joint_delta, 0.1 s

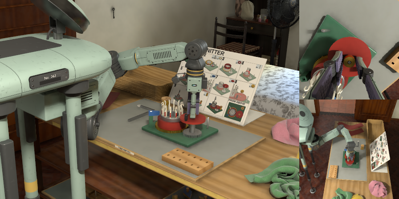R joints -36 105 70 104 70 105 159, 652 -147 121, 0 0 -100, -80 -60 0, 28. Torso joints 580. Base. Camera -648 -1124 763, 69 64 -34, 68 -73 1

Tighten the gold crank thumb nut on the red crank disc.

R492520514500484480330500 B500500500
